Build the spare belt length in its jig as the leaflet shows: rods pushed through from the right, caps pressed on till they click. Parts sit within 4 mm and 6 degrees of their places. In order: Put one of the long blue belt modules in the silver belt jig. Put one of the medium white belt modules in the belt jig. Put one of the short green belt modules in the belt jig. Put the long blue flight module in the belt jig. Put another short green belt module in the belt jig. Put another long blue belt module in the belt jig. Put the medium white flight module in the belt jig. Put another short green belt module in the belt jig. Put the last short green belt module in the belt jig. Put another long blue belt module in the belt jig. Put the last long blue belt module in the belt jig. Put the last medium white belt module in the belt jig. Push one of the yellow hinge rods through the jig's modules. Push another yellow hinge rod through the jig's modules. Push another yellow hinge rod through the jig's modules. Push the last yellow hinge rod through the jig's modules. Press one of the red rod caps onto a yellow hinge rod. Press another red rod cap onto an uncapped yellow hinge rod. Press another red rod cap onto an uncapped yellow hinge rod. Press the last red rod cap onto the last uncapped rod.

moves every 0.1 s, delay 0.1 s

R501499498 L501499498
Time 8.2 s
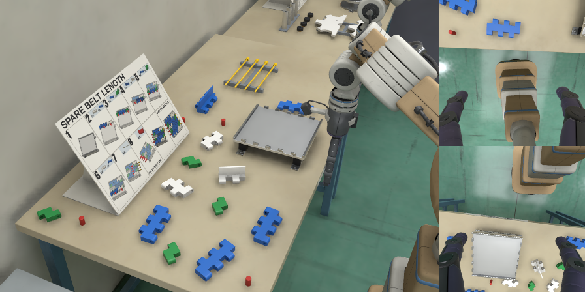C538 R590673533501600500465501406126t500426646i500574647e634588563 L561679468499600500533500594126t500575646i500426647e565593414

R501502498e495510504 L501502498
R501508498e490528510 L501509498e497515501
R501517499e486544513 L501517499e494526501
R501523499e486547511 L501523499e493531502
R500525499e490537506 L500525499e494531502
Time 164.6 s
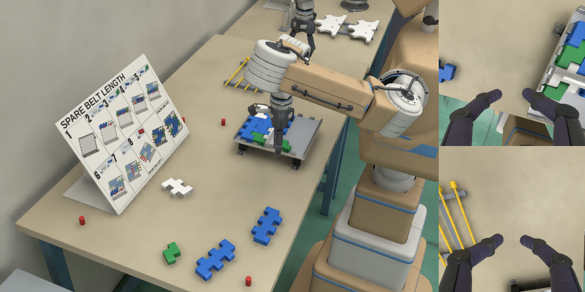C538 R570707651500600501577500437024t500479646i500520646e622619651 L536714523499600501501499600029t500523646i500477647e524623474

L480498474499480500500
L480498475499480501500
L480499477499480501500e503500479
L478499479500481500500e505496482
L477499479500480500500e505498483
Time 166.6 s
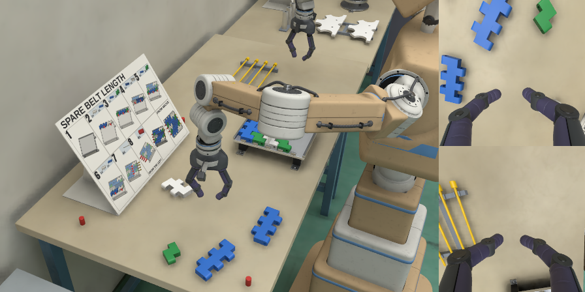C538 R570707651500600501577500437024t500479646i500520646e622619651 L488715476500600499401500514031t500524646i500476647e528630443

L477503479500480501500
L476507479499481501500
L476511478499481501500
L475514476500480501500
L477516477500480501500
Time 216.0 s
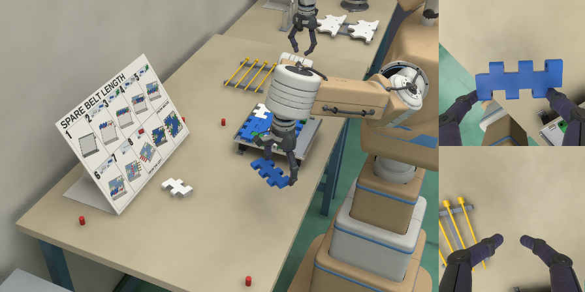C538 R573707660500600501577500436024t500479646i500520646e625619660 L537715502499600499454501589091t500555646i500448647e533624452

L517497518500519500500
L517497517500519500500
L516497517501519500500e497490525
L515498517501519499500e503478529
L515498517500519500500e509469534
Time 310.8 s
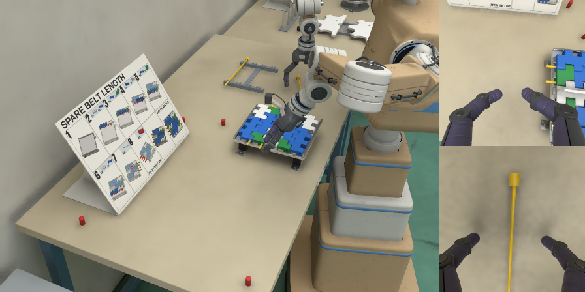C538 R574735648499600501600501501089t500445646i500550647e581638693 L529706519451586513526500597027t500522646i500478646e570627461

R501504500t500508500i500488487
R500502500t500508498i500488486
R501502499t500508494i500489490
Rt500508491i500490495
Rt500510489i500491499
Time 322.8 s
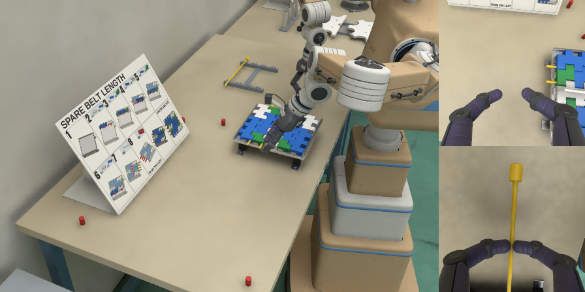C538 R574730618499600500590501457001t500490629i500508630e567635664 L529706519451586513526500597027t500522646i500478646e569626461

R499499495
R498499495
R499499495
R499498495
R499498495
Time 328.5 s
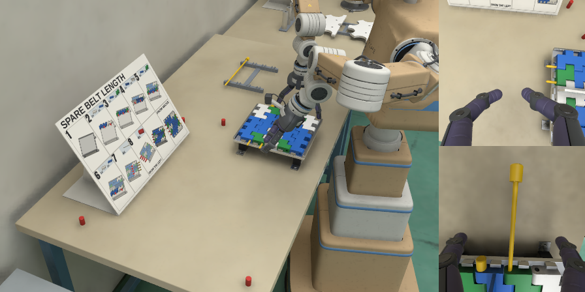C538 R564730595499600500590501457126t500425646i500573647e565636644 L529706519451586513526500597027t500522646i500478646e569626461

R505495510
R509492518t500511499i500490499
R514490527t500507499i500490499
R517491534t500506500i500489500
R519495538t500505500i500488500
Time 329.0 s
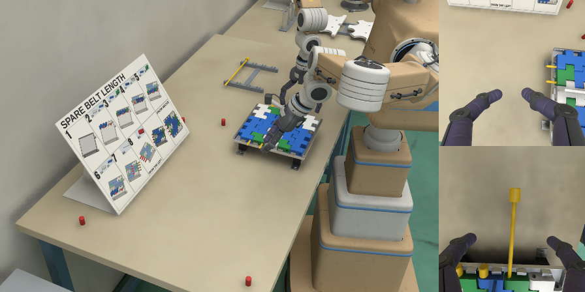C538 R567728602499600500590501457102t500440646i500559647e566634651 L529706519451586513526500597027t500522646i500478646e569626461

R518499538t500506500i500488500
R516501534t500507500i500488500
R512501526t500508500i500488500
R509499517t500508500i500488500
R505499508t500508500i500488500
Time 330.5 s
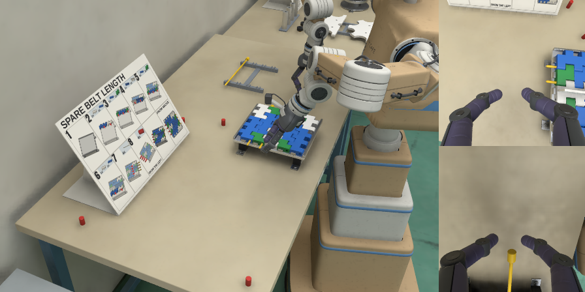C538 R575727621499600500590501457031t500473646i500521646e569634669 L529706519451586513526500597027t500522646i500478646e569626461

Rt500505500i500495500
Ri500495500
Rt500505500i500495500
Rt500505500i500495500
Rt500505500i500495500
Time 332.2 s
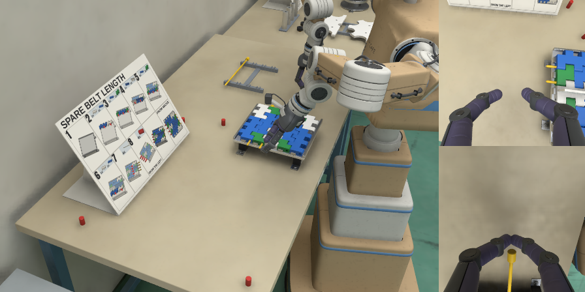C538 R575727621499600500590501457000t500492646i500504647e569634668 L529706519451586513526500597027t500522646i500478646e569626461

R499498496
R499499495
R499499495
R499499495
R498499495
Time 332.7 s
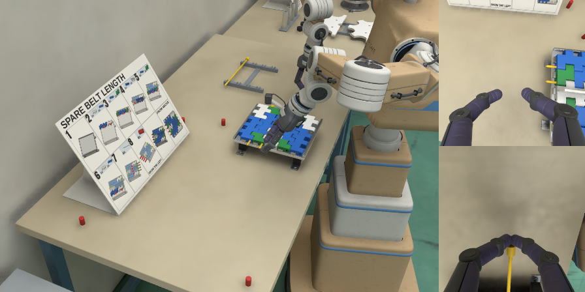C538 R574727618499600500590501457000t500492646i500504647e568634666 L529706519451586513526500597027t500522646i500478646e569626461

R498498495
R499498495
R499499495e499497495
R498499495
R498498495
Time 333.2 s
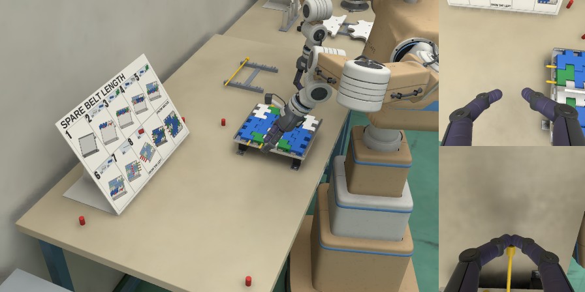C538 R573727615500600500590500457000t500492646i500504647e567633663 L529706519451586513526500597027t500522646i500478646e569626461

R499499496
R499499496
R499499496
R499498496
R499498496
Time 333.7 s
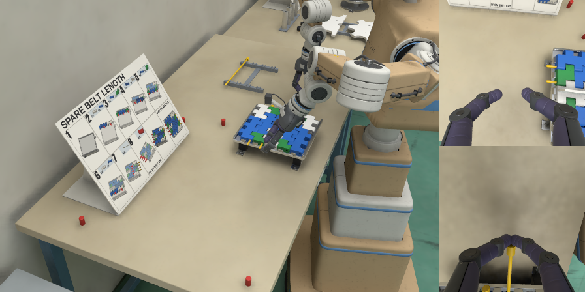C538 R572726613499600500590501457000t500492646i500504647e567633660 L529706519451586513526500597027t500522646i500478646e569626461

R498498495
R498499495
R498499495
R498498496
R498498496
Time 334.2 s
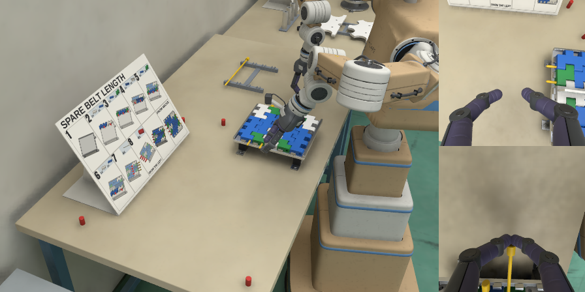C538 R570726610500600500590500457000t500492646i500504647e567633658 L529706519451586513526500597027t500522646i500478646e569626461

R499498496
R499499496
R499499495
R499499495
R499499496
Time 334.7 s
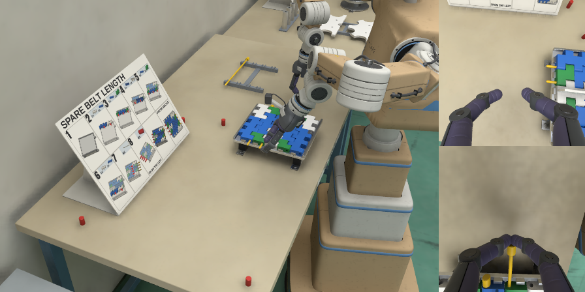C538 R569726607499600500590501457000t500492646i500504647e566633655 L529706519451586513526500597027t500522646i500478646e569626461

R499499496
R499499496
R499499495
R499499495
R499499495
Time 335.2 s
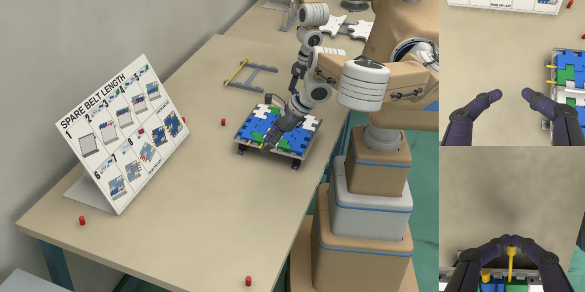C538 R568726605500600500590500457000t500492646i500504647e566633653 L529706519451586513526500597027t500522646i500478646e569626461

R498499496
R498499496
R499499495
R499499495
R499499495
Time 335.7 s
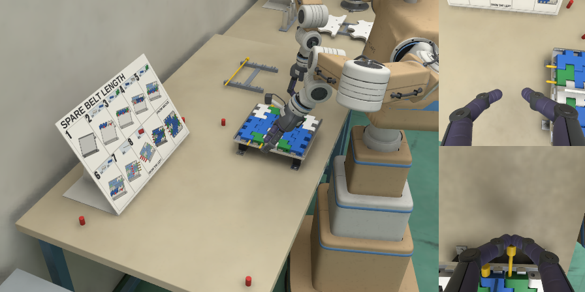C538 R566726602499600500590501457000t500492646i500504647e566634650 L529706519451586513526500597027t500522646i500478646e569626461

R499499495
R498499495
R498499495
R499499495
R499499495
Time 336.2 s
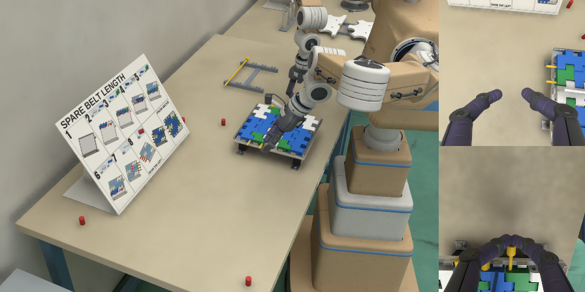C538 R565726599500600500590500457000t500492646i500504647e566634647 L529706519451586513526500597027t500522646i500478646e569626461

R499499496
R498498496
R498498496
R499498496
R499499496
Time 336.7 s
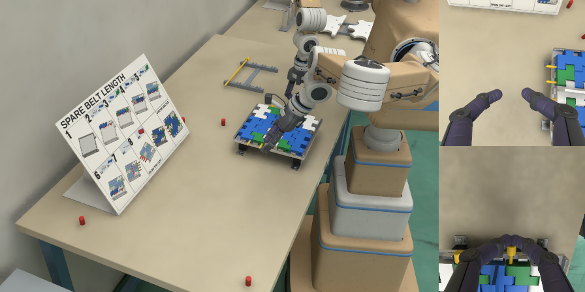C538 R563726596499600500590501457000t500492646i500504647e566634645 L529706519451586513526500597027t500522646i500478646e569626461

R499499496
R499500497
R499500498
R499500499t500505498
R500500499
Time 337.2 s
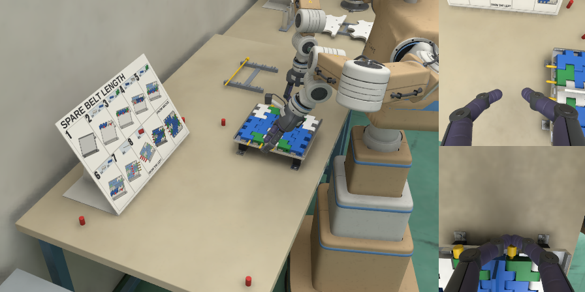C538 R562726594499600500590500457000t500492646i500504647e566634643 L529706519451586513526500597027t500522646i500478646e569626461

R501499499
hold
Ri500492497
hold
Ri500491496
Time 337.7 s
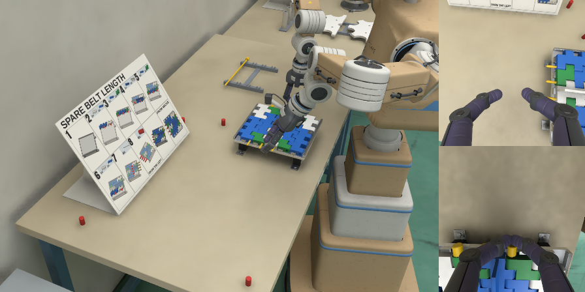C538 R562726593499600500590501457000t500492646i500504647e566635642 L529706519451586513526500597027t500522646i500478646e569626461

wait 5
R502499501
hold
hold
hold
hold
R501499500
hold
R500499499
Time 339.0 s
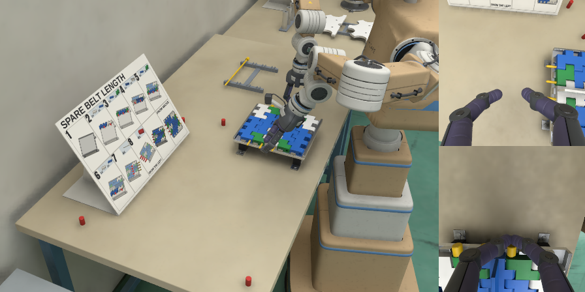C538 R562727593499600500590501457000t500492646i500504647e566635642 L529706519451586513526500597027t500522646i500478646e569626461

R500498499
hold
R501498500
hold
R501499500
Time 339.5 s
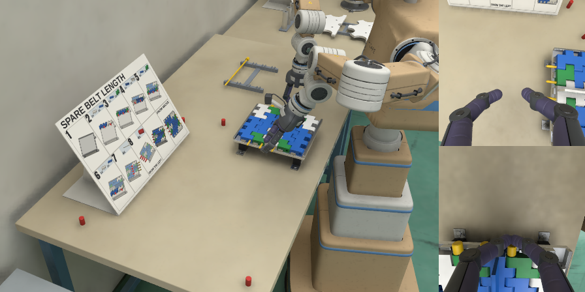C538 R562726592499600500590501457000t500492646i500504647e566635641 L529706519451586513526500597027t500522646i500478646e569626461

hold
Rt500504498i500494497
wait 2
R504497507t500502499i500496498
R507494516t500499500i500502499
R505494528t500495500i500508500
R500496538t500494500i500509500
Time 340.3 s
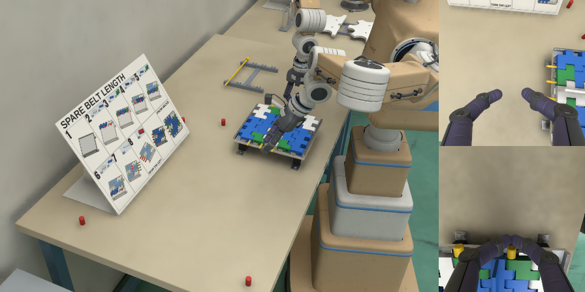C538 R563726595499600500590501457000t500491646i500505647e566634644 L529706519451586513526500597027t500522646i500478646e569626461

R493498545e504495540
R486499547e506495540
R483498546
R481497546
R481498545
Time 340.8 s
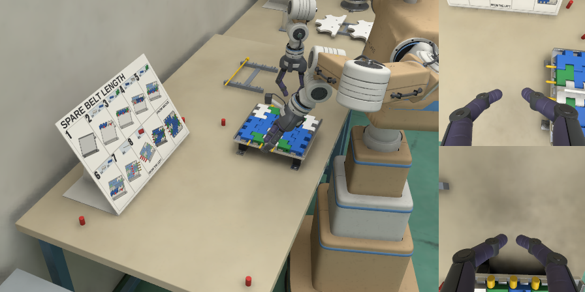C538 R559725614499600500590501457012t500485646i500514647e568632665 L529706519451586513526500597027t500522646i500478646e569626461

R480497546
R480497546
R481497546
R480497547
R480497546
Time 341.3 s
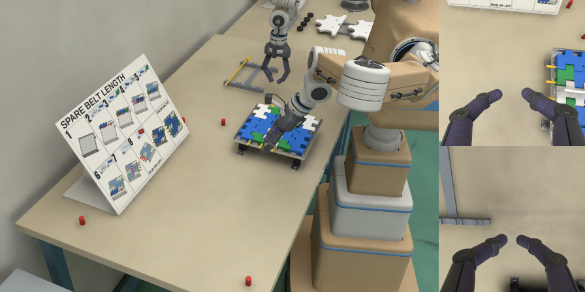C538 R547724640500600500590500457012t500485646i500514647e574631681 L529706519451586513526500597027t500522646i500478646e569626461

R480497545e508496511
R480496543e505496506
R479496543502501501500
R479496543
R482497539501500500500
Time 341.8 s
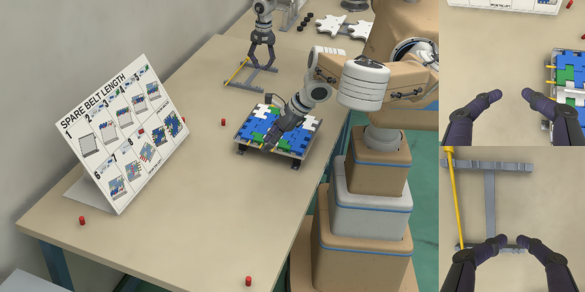C538 R536723663500600500590500457012t500485646i500514647e579630688 L529706519451586513526500597027t500522646i500478646e569626461

R488498528
R494498518
hold
hold
hold
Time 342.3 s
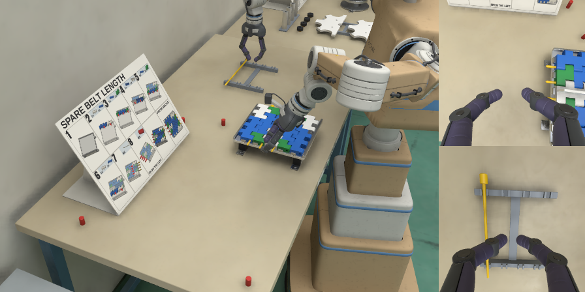C538 R530722676500600501590500457012t500485646i500514647e579631689 L529706519451586513526500597027t500522646i500478646e569626461

hold
R501499500
R501499499
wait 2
R502499499
Rt500496501i500504501
Rt500481505i500519505
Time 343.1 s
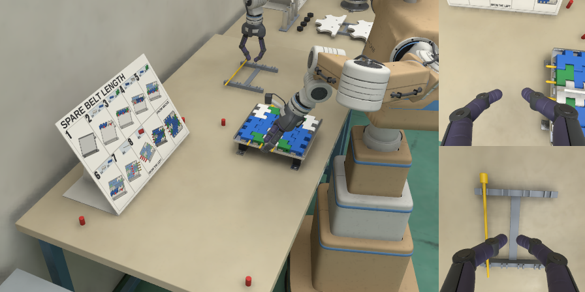C538 R530722676500600501590501457012t500485646i500514647e579631688 L529706519451586513526500597027t500522646i500478646e569626461

Rt500463505i500540504
Rt500450499i500551499
Rt500462496i500542495
Rt500478495
Rt500489497
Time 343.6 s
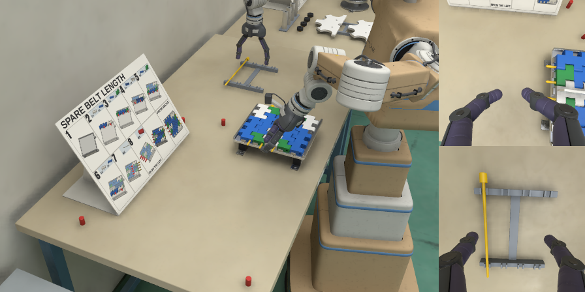C538 R530722676500600501590500457112t500435649i500564650e579631688 L529706519451586513526500597027t500522646i500478646e569626461

hold
Rt500497499
Rt500502500i500499500
R500500501t500514500i500488500
R498501502t500513500
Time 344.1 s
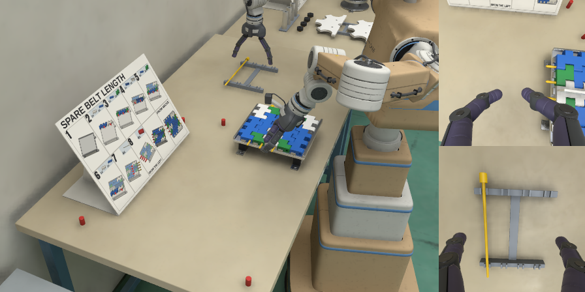C538 R530722676500600501590501457126t500425646i500573647e579631688 L529706519451586513526500597027t500522646i500478646e569626461

R495502504t500511500i500489500
R493503505t500507500i500490500
R492504506t500506500i500489500
R492503506t500505500i500489500e493511493
R492503506t500506500i500489500
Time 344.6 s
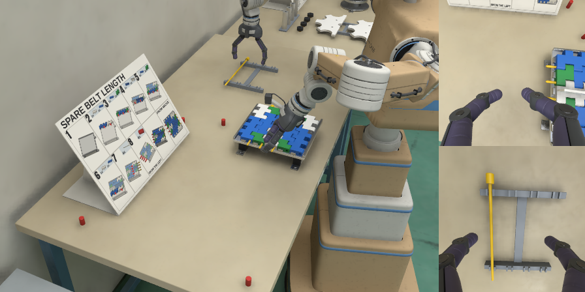C538 R526724678500600501590500457096t500442646i500555647e577633686 L529706519451586513526500597027t500522646i500478646e569626461

R492504506t500507500i500489495
R492504505t500508500i500489491
R492504504t500508499i500487484
R492505505501500501500t500508496i500489488
R493506505t500508493i500490493
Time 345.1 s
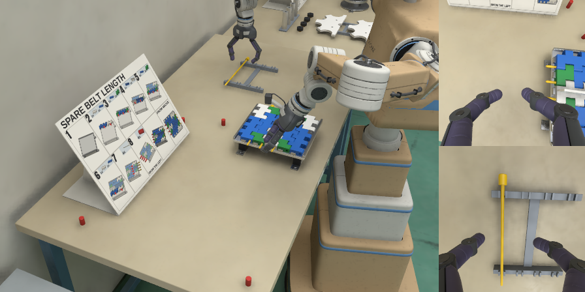C538 R521727681500600501590500457066t500453646i500536638e573637681 L529706519451586513526500597027t500522646i500478646e569626461

R494507504t500508490i500490498
R497509503t500512487i500488499e493516489
R499509501t500510491i500495500e495515492
R501507500t500508495i500495500
R502504500t500505499i500497500
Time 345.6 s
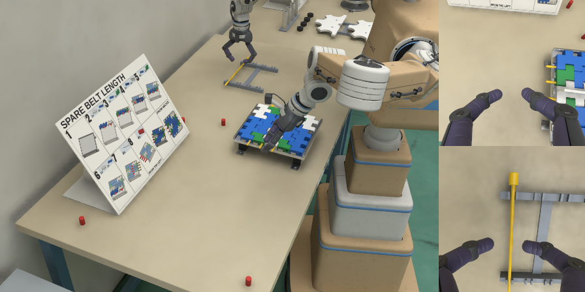C538 R518731683500600501590501457034t500469631i500520631e570643677 L529706519451586513526500597027t500522646i500478646e569626461

Rt500505500
Rt500504500i500498500
Rt500507500
hold
hold
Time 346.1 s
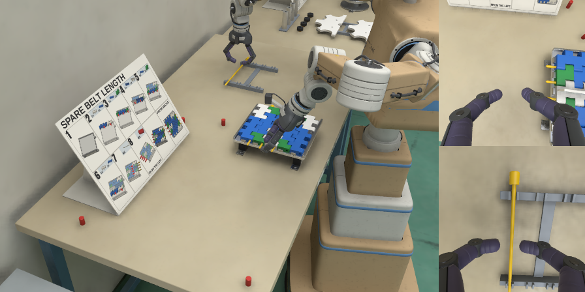C538 R518733683500600501590501457023t500477630i500517631e570644677 L529706519451586513526500597027t500522646i500478646e569626461

Rt500499499i500498499
R503498500t500501498i500495497
R504498500t500500499i500498499
Rt500503499i500497499
Rt500502501i500503502
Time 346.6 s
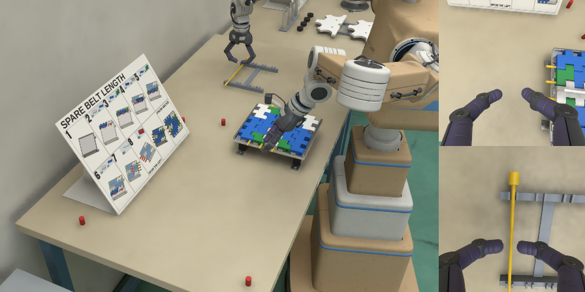C538 R518732683499600502590501457017t500481629i500514629e571644677 L529706519451586513526500597027t500522646i500478646e569626461

Rt500501501
R502499500
R502502500
R502504500
R502505500
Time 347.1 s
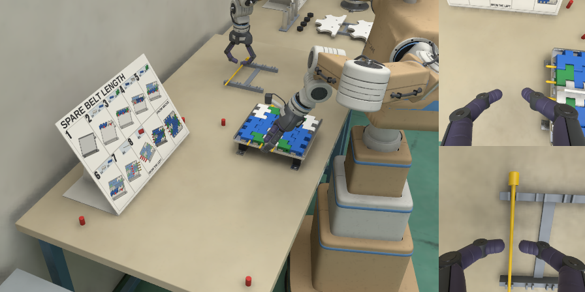C538 R518733683500600502590501457018t500482630i500517631e571644677 L529706519451586513526500597027t500522646i500478646e569626461

R502505500
R502505500
R502505499
R502505499
R502505500
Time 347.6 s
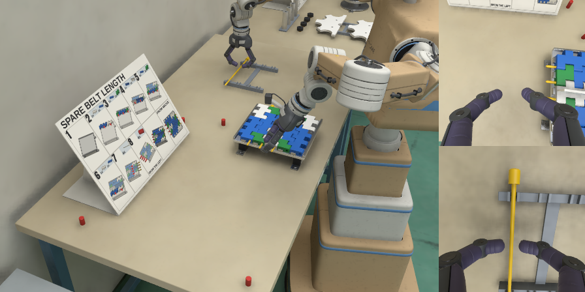C538 R518737683500600501590501457018t500482630i500517631e570647677 L529706519451586513526500597027t500522646i500478646e569626461

R502504500
R503503500
R503503500
R503502500
hold
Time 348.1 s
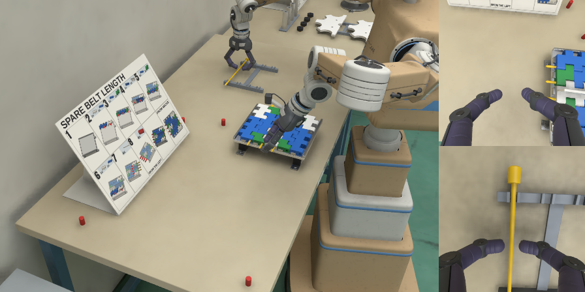C538 R518739683500600502590501457018t500482630i500517631e570648676 L529706519451586513526500597027t500522646i500478646e569626461

R503499499
hold
hold
R502498500t500503500i500497500
R502497499t500505500i500495500
Rt500505500i500495500
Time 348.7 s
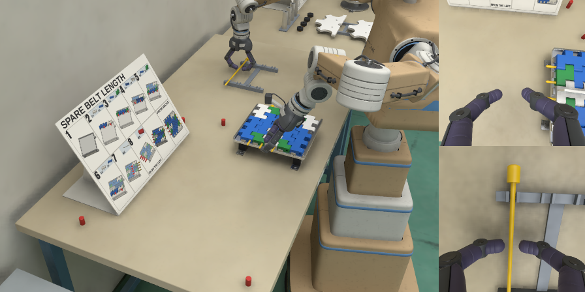C538 R518739683500600502590501457017t500483630i500516631e570649676 L529706519451586513526500597027t500522646i500478646e569626461

Rt500504500i500495500
Rt500503500i500495500
Rt500503500i500495500
Rt500503500i500495500
Rt500499500i500499499
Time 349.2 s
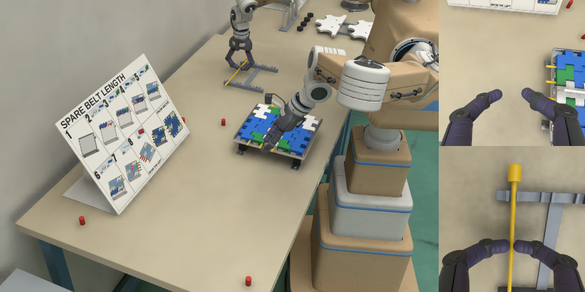C538 R518739682500600502590501457003t500489630i500509631e570648676 L529706519451586513526500597027t500522646i500478646e569626461

R502499500t500501498i500497497
Rt500503498i500494496
Rt500503498i500495497
Rt500503499i500495498
hold
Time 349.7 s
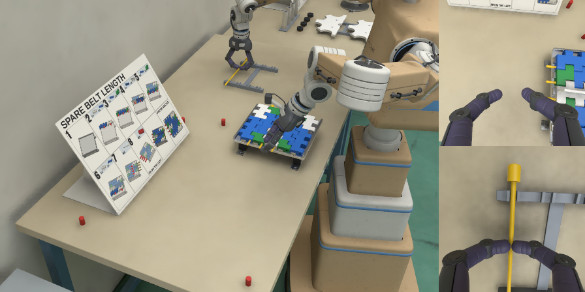C538 R518739682500600502590501457000t500490629i500507630e570649676 L529706519451586513526500597027t500522646i500478646e569626461

hold
R503496500t500503498i500495498
R503493500
R503490500
R503489500
R503489500t500504498
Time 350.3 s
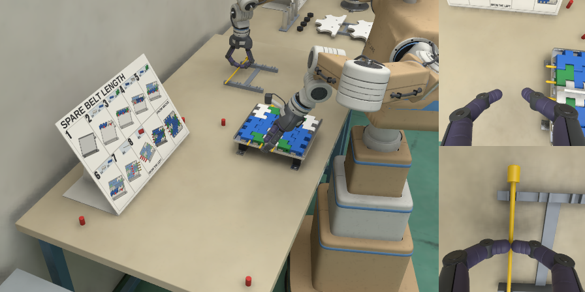C538 R518737682499600501590501457000t500490629i500507630e570647677 L529706519451586513526500597027t500522646i500478646e569626461

R503489501
R502489501i500495497
R502489500
R502490500
R502491500
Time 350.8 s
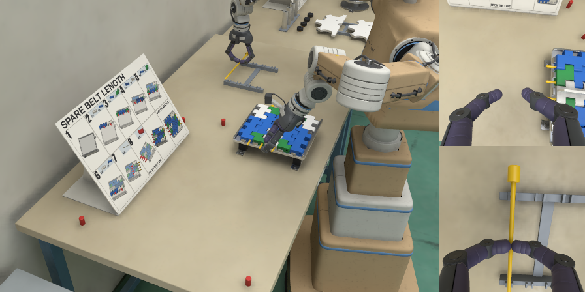C538 R518732683499600502590501457000t500490629i500507630e571644678 L529706519451586513526500597027t500522646i500478646e569626461

R502493500
hold
hold
hold
R509499495
R516499489
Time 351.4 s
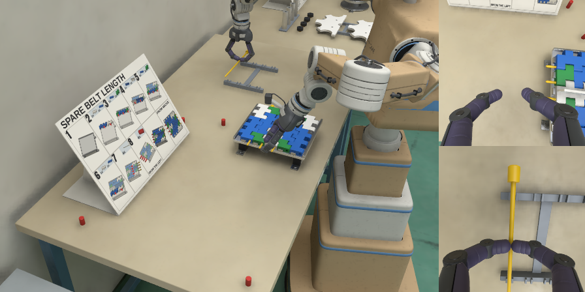C538 R518730683500600502590501457000t500490629i500507630e571642678 L529706519451586513526500597027t500522646i500478646e569626461

R523499483
R527498480
R529498478
R531499477
R530500477
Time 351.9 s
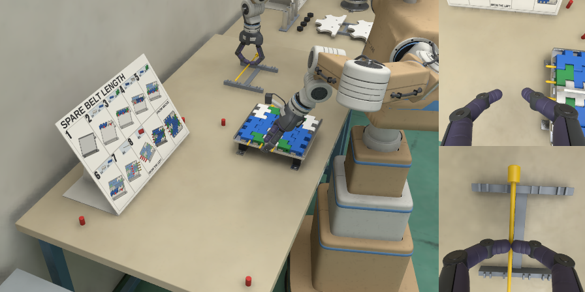C538 R529730674499600502590502457000t500490629i500507630e577639689 L529706519451586513526500597027t500522646i500478646e569626461

R529500478
R529499478
R529499478
R530499477e501497501
R530498478e500491498
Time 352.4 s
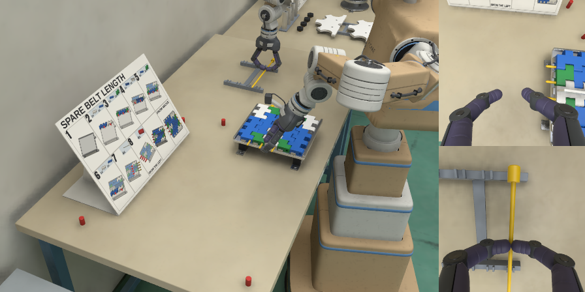C538 R543730663499600502590502457000t500490630i500507630e581639694 L529706519451586513526500597027t500522646i500478646e569626461

R530496478e499491497
R531496478e498496497
R530497477e496499495
R530500478e494501492
R528500478
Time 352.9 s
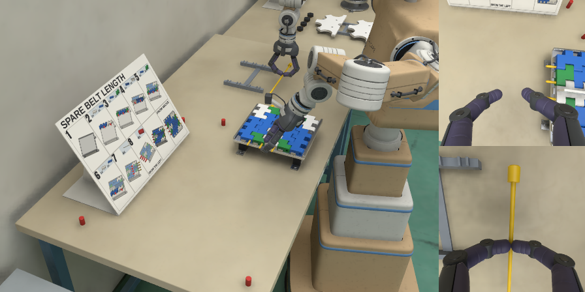C538 R559729651499600502590502457000t500490630i500507630e581636693 L529706519451586513526500597027t500522646i500478646e569626461

R529499477499500499500
R530499478
R529498479
R529497479
R530497478e487493474
